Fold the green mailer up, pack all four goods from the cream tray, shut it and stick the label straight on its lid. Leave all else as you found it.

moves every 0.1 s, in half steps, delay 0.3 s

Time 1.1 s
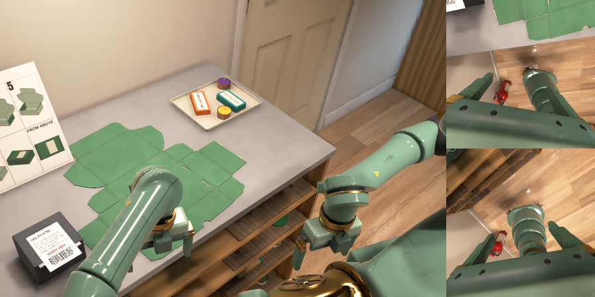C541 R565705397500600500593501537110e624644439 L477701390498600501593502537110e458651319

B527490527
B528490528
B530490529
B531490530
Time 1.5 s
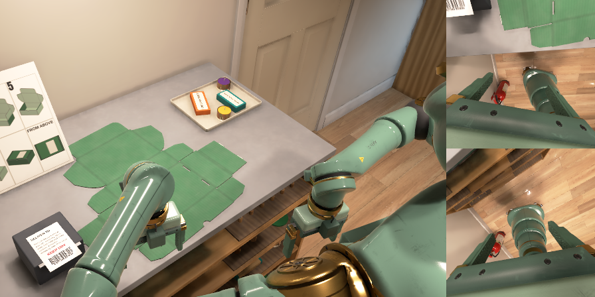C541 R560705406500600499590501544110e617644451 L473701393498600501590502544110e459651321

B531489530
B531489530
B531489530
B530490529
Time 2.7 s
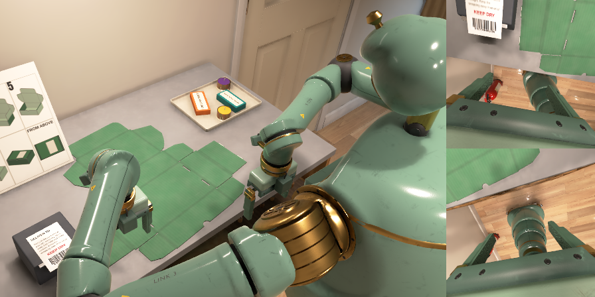C541 R538705434500600499576501565110e581644492 L456701399498600500576502565110e461651326

B510496510
B507497508
B504499504
hold
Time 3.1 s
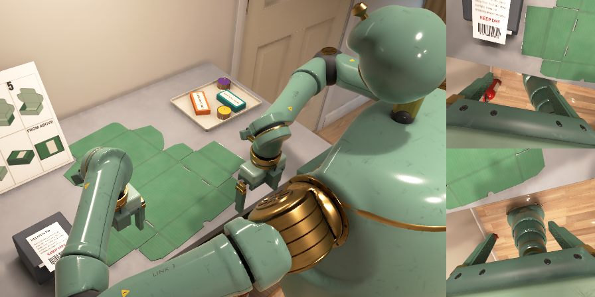C541 R533705439500600499573501568110e573644499 L453701400498600500573502568110e461651327

hold
hold
hold
hold
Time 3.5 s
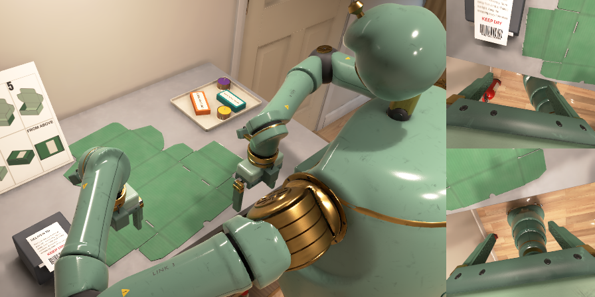C541 R532705439500600499573501569110e570644501 L452701400498600500573502569110e461651328

hold
R500504500e496490502 L500504500
R500516500e486474502 L500516500e494500500
R500532500e478470501 L500534500e490506500
R500544500e476480501 L500544500e490518500
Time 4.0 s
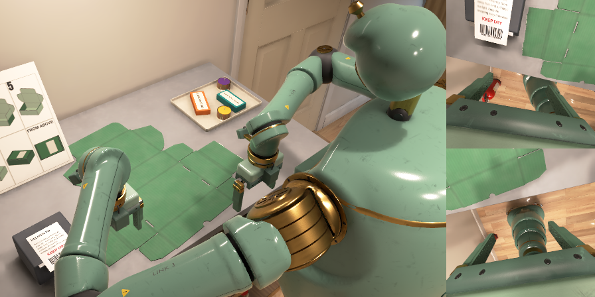C541 R532705439500600499573501569110e570644500 L452701400498600500573502569110e461651328

R500546500e478492499 L500546500e492528500
R500536500e480494497 L502538500e492526500
R502522500e488498500 L502522498e494516498
Re496498502
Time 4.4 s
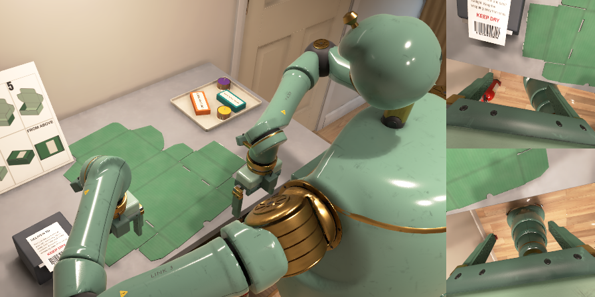C541 R532712439500600500573500569110e566639501 L452708400497600500573502569110e459653327

hold
L502498500
hold
hold
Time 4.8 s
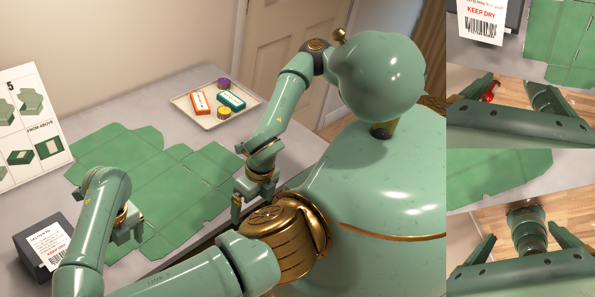C541 R532718440500600499573501569110e563639500 L452714400497600500573502569110e458657327

R489506530502500502489 L497500516504498504489
R474512561506498506472 L495500536508498508468
R463514591510496510500 L492500558512496512500
R454512609514496514482 L492500572514496514479
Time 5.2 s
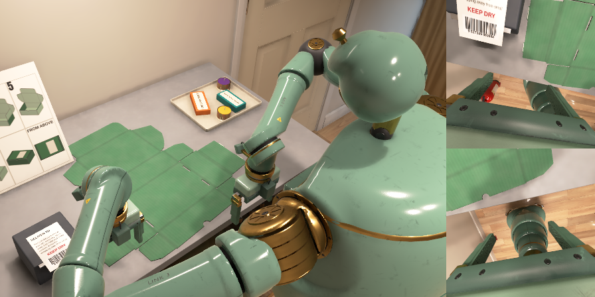C541 R531718440500600499573501569110e563639500 L452713400497600500573502569109e458657327

R450512616514496514500 L487502578516496515500
R448514618514496514482 L483504578517496517479
R448512618514496514500 L475510577517494517500
R448508618516496515482 L465518577515494517483
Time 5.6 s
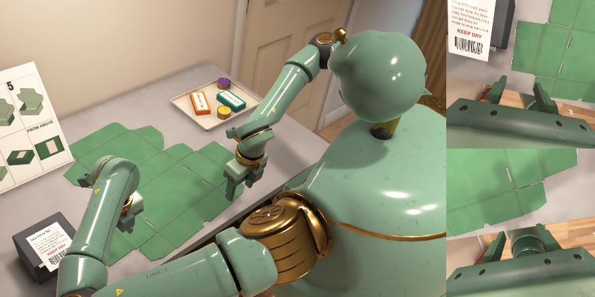C541 R523721460492599507571501571064e569637505 L450714413488599508571502571057e457661334

R450506618516496515500 L456526571515496517500
R450504616514496514482 L450530560516496515489
R450508614514496514500 L446532550514496512500
R450514610514496514490 L449534542512496512495
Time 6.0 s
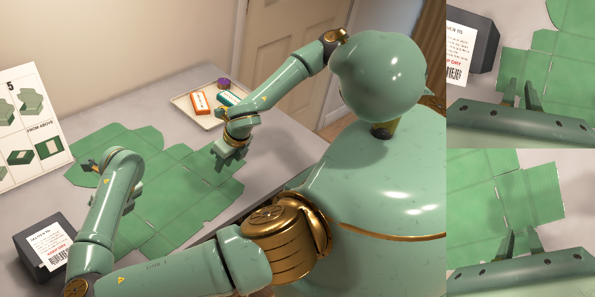C541 R511724486481597516569501573028e575636509 L444717430477595519568502574019e456668345

R457514595512496512500 L459528533508498510500
R466510573510498510500 L471520523506500508500
R481502539 L486510512
R494500510
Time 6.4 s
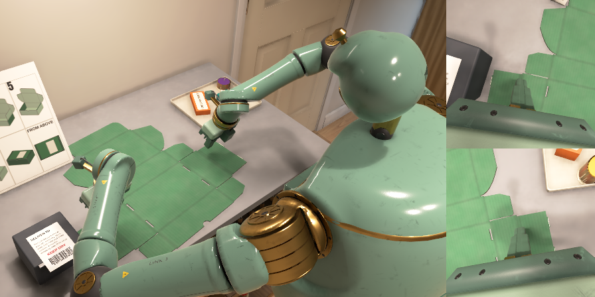C541 R501726510472593524566501575000e578640511 L433724440468591525565502576000e457674352

R498498498502500502500
hold
hold
R496516508 L494516506
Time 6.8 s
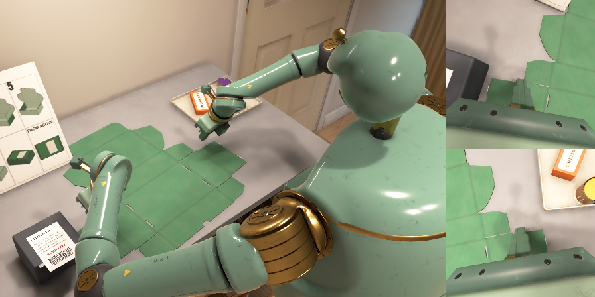C541 R497727517469591527566501575000e577643510 L430726442466590527565502576000e458676355

R492532514 L488534512
R494542514 L488544514
R498540508 L494540508
R510528492 L508526492
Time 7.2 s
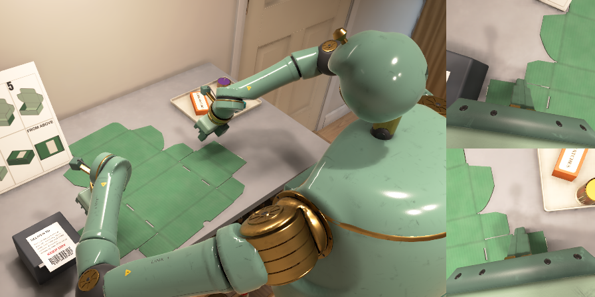C541 R497729518468591527566500575000e577644510 L429728443466590527565502576000e458676355

R525512477 L523512479
R547506460500502500500e531498517 L541506469500502500500
R564506450498504498500e539494521 L553506466500506498500
R580508445498508500500 L563506460498508498500
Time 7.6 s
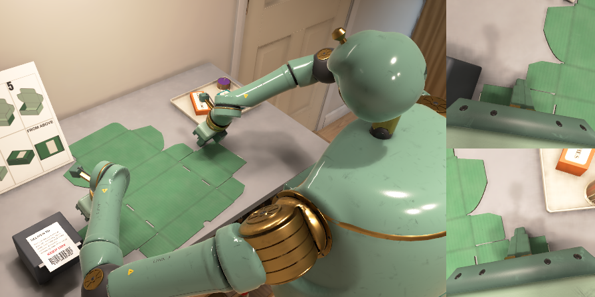C541 R497736519468591527566501575000e575649509 L429735444466590528565502576000e460680357

R586512445498508498500 L569504458498510498500
R588514441496508496500 L575504466498510498500
R590514443496508494500 L579502479498508500500
R597514461494508492500 L578500499498506498500
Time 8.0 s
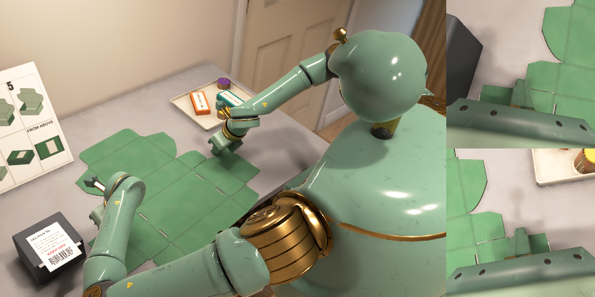C541 R510736509467590529568501573000e583647513 L440735437466589530568501573000e461679349

R598512489494506492500 L575498518498504498500
R599512517494506492500 L573498534
R601512535 L569498538498502500500
R591510541 L559500536
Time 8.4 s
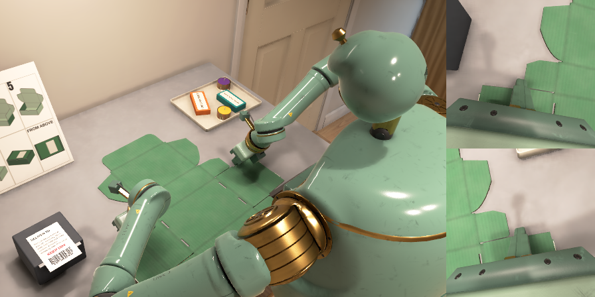C541 R526736501467589531571502570000e592646517 L455734434468590531572501569000e462680344

R575510538 L549500532500502500500
R547510526 L527500519
hold
R514510506500504494500 L502500502
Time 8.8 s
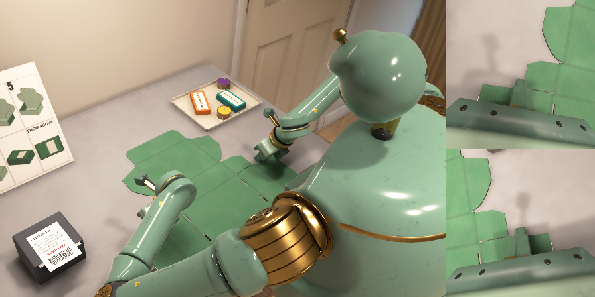C541 R543736507468590529572503569000e609644520 L468734441469590531573502568000e465686353

hold
hold
hold
L502500502
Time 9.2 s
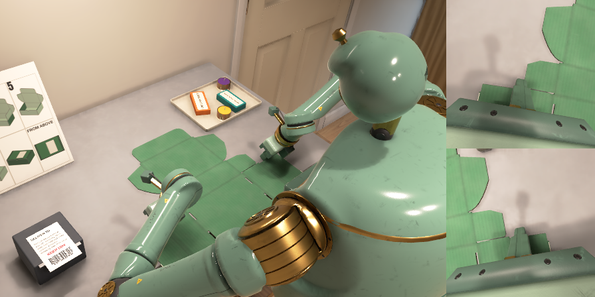C541 R546736509469590530573502569000e614644520 L470734443469590531573502568000e466688356

L504500504
hold
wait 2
R506482514496504496500 L500474502
R503460520488510496500 L506452502498504498500
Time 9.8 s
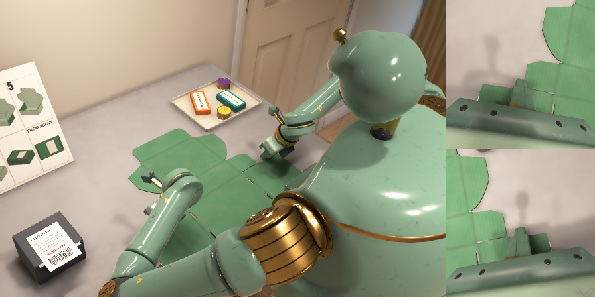C541 R546736509470591530573502568000e614643520 L471734443469590531573502568000e466688357

R497464516468522497500 L538458489490514496500e486478514
R498488510448534496500 L575480470482526491500
R494500508436540498500 L599498459476534489500
R496504510432542498500 L610510456474536489500
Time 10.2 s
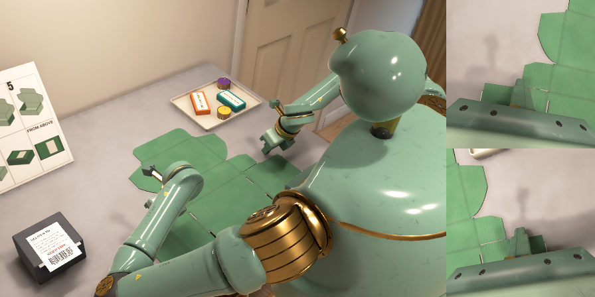C541 R546731511473593525576505564000e616640520 L472728444471590531575502566000e465687357

R498504510432544498500 L612510454474536489500
R496504508434544498500 L608508453474536487500
R494504508434542500500 L606508451474536487500
R492502508434542500500 L602508453476534489500
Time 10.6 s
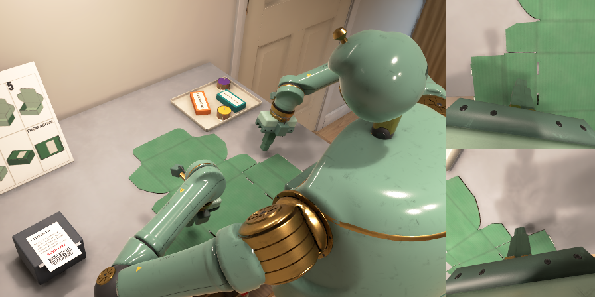C541 R545731513477597487592525531000e620641520 L493728435484596521589505546000e464686361

R492500508434542498500 L585504461480528491500
R490498510434542498500 L565500472484520493500e515508541
R490498512434542498500 L537500485490512496500
R492498514434542498500
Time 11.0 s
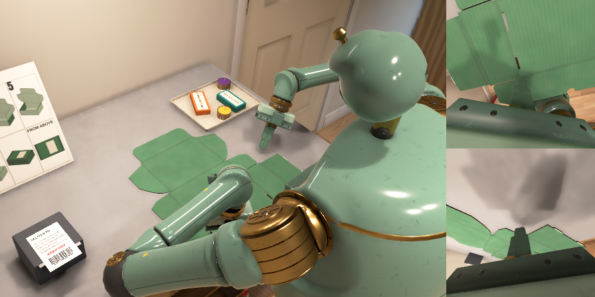C541 R543731515469582452595528487000e619651520 L515730426495600507598503521000e466687370

R494496512440540498500 L502500498
R494496510450532498500
R496498506470518499500
hold
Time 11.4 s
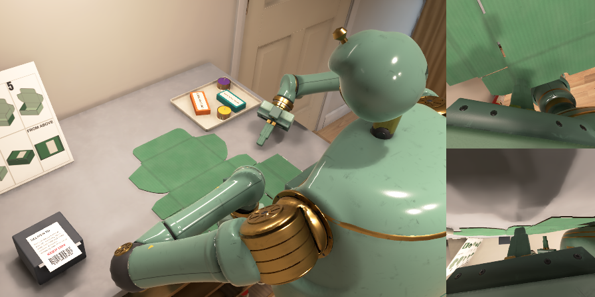C541 R541730519452553430585510449000e614662517 L522730423497600502599502514000e468688375

R500498500500502500500
hold
hold
hold
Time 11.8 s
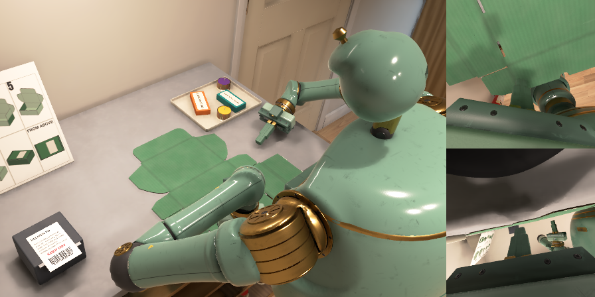C541 R540729520444540428579499438000e611669515 L522730423498600502599502514000e468688375

hold
L500500498
hold
L500500498
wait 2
R498502494 L498514498
R494506490 L498528496
R490510486 L498534496
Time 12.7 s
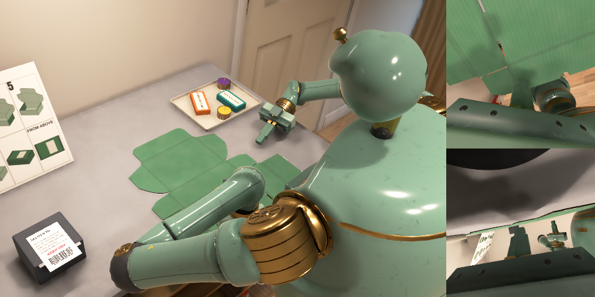C541 R540729520444541428579500438000e612668515 L522730423498600502599502514000e468688375

R488512486 L498534496
R492512490 L498534496
R492508490 L500532496
R481504477 L500518498
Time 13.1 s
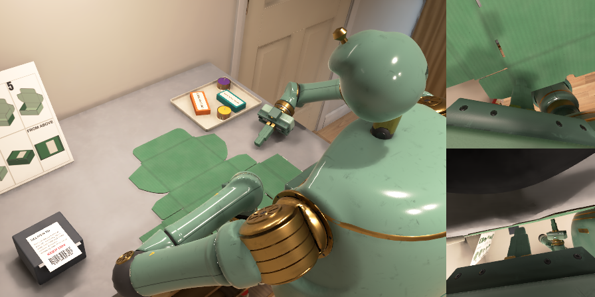C541 R539730518444541428579500438000e612669515 L521735422498600502599502514000e470691372

R465500463
R455500455
R450498452
R447498454
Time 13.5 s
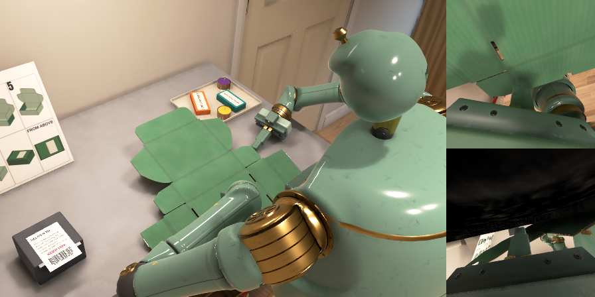C541 R536732515444541428579500438000e611670514 L521741422498600502599502514000e472694368

R447496456
R451496458
R461496467e480498497 L500496498
R477498479e486498500 L502470498
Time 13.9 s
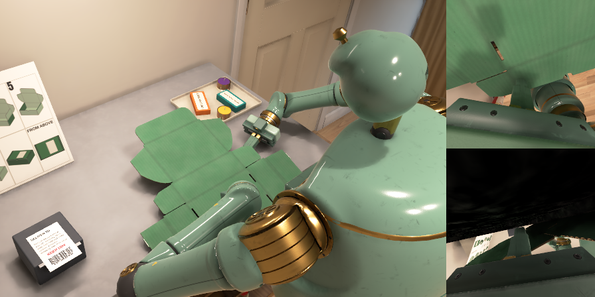C541 R526732505444541428579500438000e608671514 L521741422498600502599502514000e472694368

Re496498500 L504444506504498500521
L506444548520482509500
L509458584534470515500
L508478566526476513500e502478560
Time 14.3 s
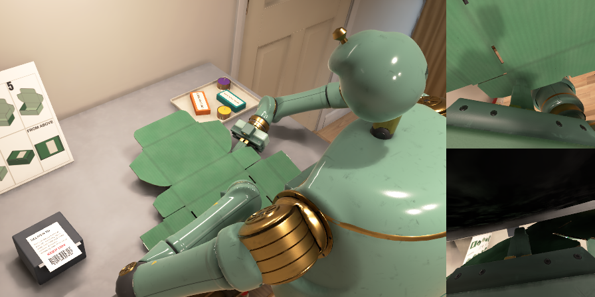C541 R517732498444541428579500438000e604672513 L521739422498600502599502514000e471693369

L503492526e476450547
Le465430541
Le467424539
Le473420539
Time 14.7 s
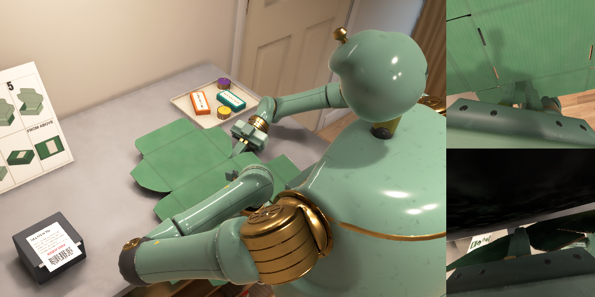C541 R517732499444541428579500438000e604672513 L522730434488598517595506529021e471689381

Le479418541
Le487416544
Le495416546
Le501414544
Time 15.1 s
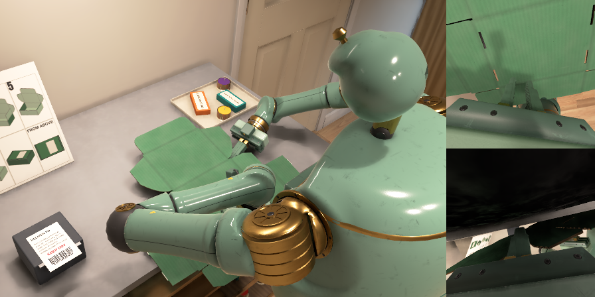C541 R517732498444541428579500438000e604671513 L522730434488598518595506530021e464673390

L500496508502496500523e512418546
L504488554522480509500e534448561
L509482592537466517500e561464582
L508486572530472513500e565442578
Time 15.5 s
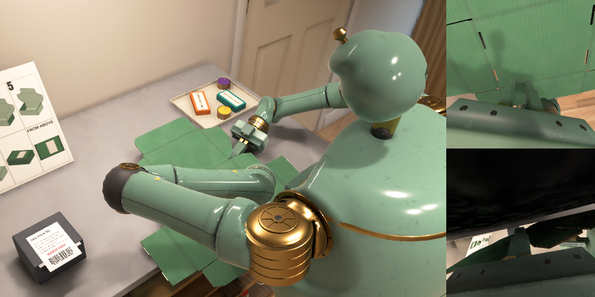C541 R517732498444541428579500438000e604672513 L522730434488598518595506530021e463656400

L505492528e556414558
L500496502504498502500e555410544
Le561410538
Le575414536
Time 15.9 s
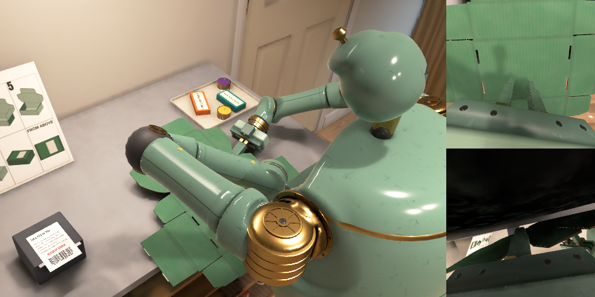C541 R517732499444541428579500438000e604672513 L523727448475591532588507547042e473644415

Le581420531
L502498500e585428525
Le589436519
L502500500500500500524e594444515
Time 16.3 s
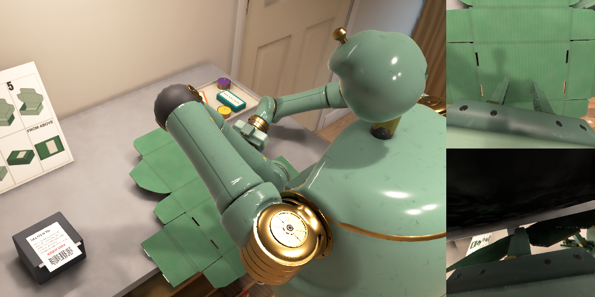C541 R517732498444541428579500438000e604672513 L523727448474590534587507548044e487625424

L503496534512488506500e570484516
L505494542516484509500e530510513
L503496522
hold
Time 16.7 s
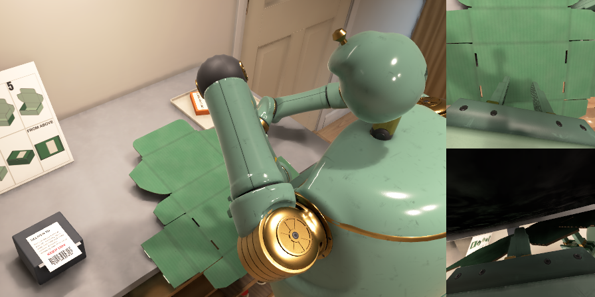C541 R517732498444541428579500438000e604672513 L523727448474590534587507548049e506612428

L500498500502500500500
hold
hold
hold
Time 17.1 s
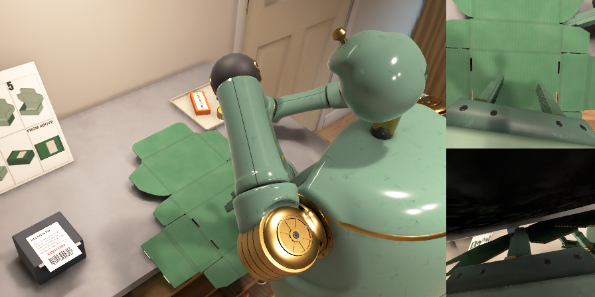C541 R517732498444541428579500438000e604672513 L523726454468587538583506555068e510613430

R498500502 L498500502 B499500500
R494500506 L494500506 B496500500
R490498510 L490498512 B492500500
R488496514 L486498514 B489500500
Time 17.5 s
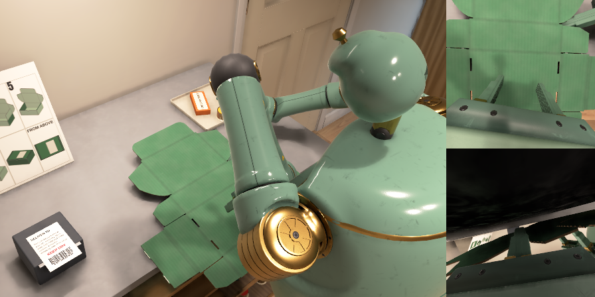C541 R517732499444541428579500438000e604672513 L524726454468587539583506555068e510613430

R485498516 L483498515 B488500500
R483500515 L485500516 B489500500
R486500514 L488500514 B490500500
R490500510 L492500510 B492500500
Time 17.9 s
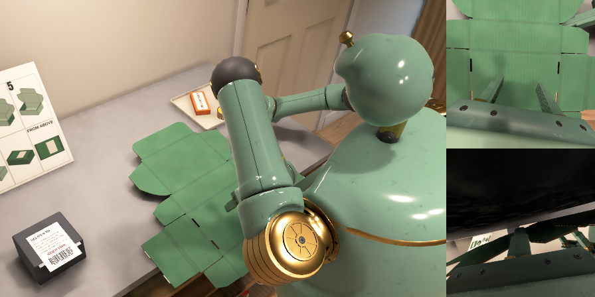C541 R517732499444541428579500438000e603672510 L523726454468587539583506555068e510613427

R496498504 L496498504
hold
hold
hold
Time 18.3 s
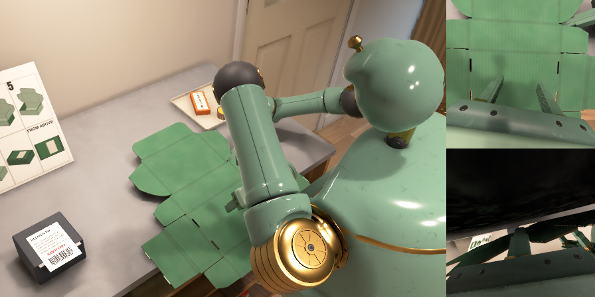C541 R517732498444541428579500438000e600673505 L524726454468587539583506555068e511613424

hold
hold
Le464518495
Le420542485
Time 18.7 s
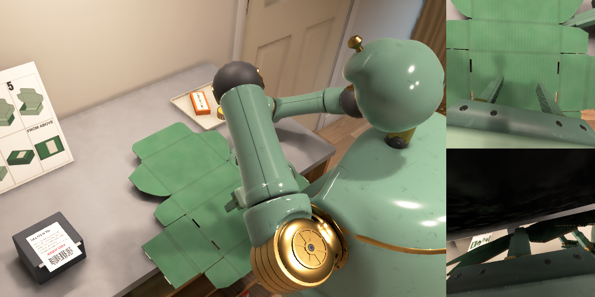C541 R517732498444541428579500438000e600673505 L523726454468587539583506555068e511613423

Le405562481
Le409576473
Le415588467
L502500500e425592464
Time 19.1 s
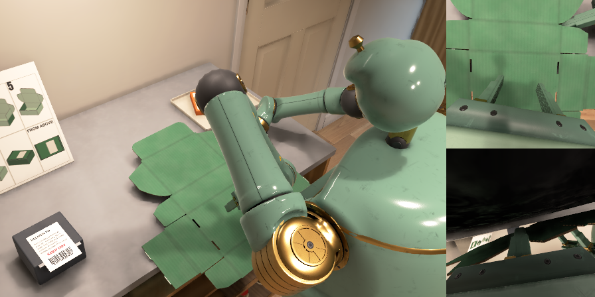C541 R517732498444541428579500438000e600673505 L524726454469587538583506555068e503617422

Le437596460
Le449602456
Le460606453
Le474608451
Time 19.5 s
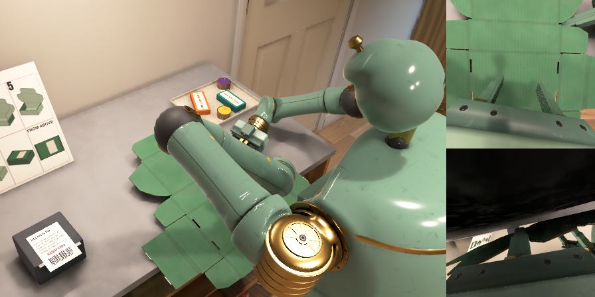C541 R517732498444541428579500438000e601673505 L524726454469587538583506555068e485634415

Le486608450
Le498608450
Le510606448
Le513578462
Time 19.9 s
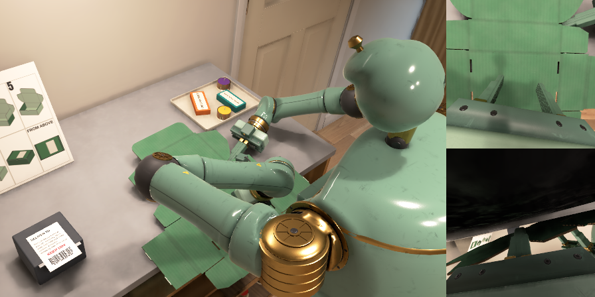C541 R517732498444541428579500438000e600673505 L523726454469587538583506555068e477656405

hold
L502498500
hold
hold
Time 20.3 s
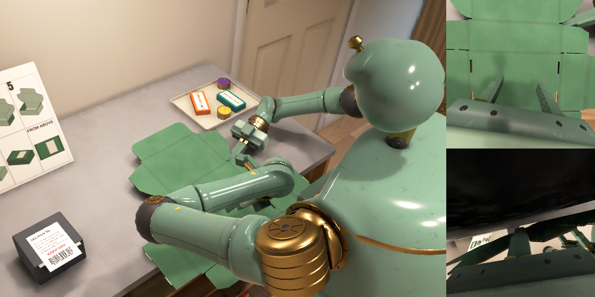C541 R517732498444541428579500438000e600673505 L523726454469587538583506555068e478676396

L503496530514488506504
L504496558524478513507
L506514560526478513500
L504534546522482509500
R496498500 L503540526514488504500
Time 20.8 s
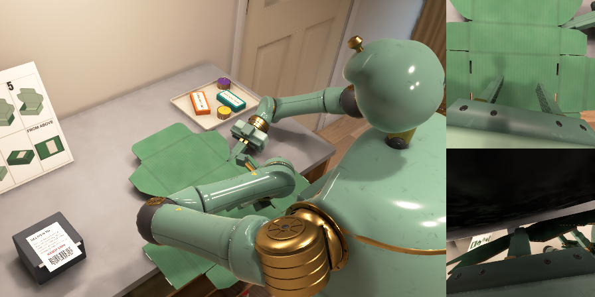C541 R517732498444541428579500438000e601673505 L523726456466585540581505558072e479678397

R494498502 L502532512506496502500
R494498502 L504524504
R494498502 L504526500
hold
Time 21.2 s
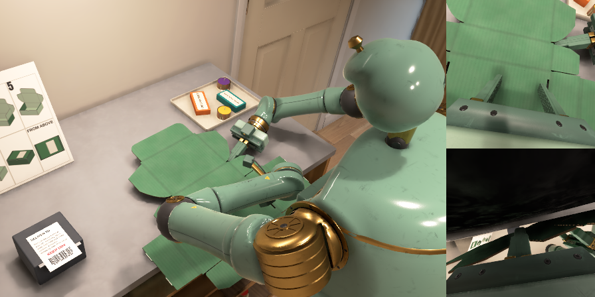C541 R517732499444541428579500438000e600673505 L524731466454576546572502569075e488683401

L504522498
R494494502
hold
R492494500
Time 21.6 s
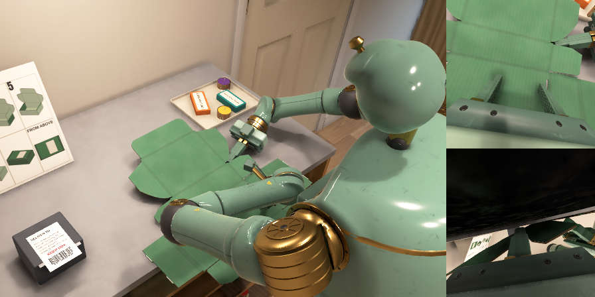C541 R517732499444541428579500438000e599673504 L524733467452574548572502569075e489684401

R478490491498496502500
R467482483498494502500
R475466475500494500500
R495452472500496500500
R511444468500494500500
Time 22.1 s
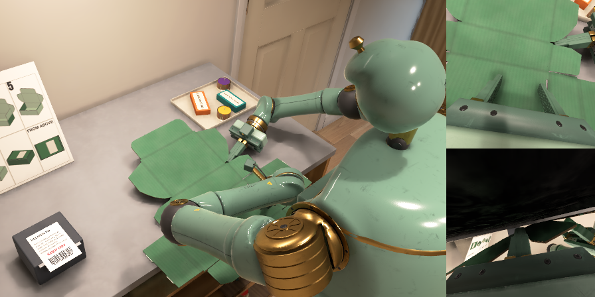C541 R516732499445541428579500439000e597673504 L524733467452573548572502570074e489684401

R517446463502492498500
R525452457506488494500
R532462449510484492500
R534480445512482492500
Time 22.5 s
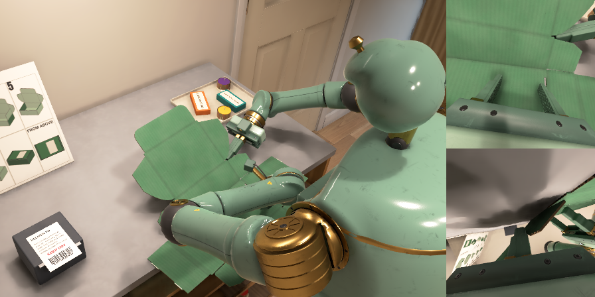C541 R515725494447543427581500442000e601668508 L524733467451573548571502570075e489684401

R534498439512480492500
R530514437512480492500e500478506
R526524435512480492500
R526526441510484492500
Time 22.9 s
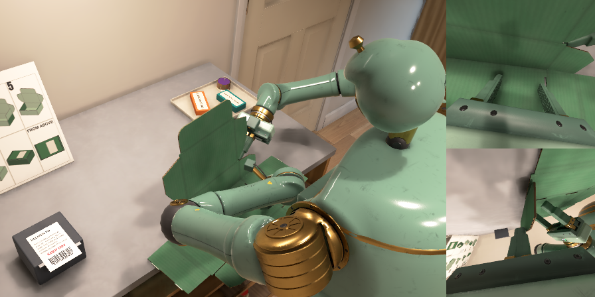C541 R523718487456552426586501449000e610660512 L524733466451573547571502570075e489684401

R528528447504490494500
R515520456
hold
hold
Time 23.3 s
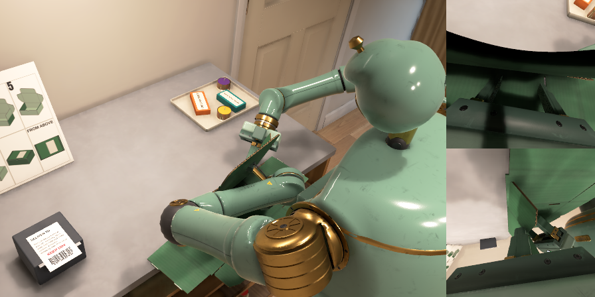C541 R530722478468561428592501461000e611655513 L524733466452574548572501570075e489684401

R499504482
R484494501492502500500
R465488525488508504500
R446502550480520509500
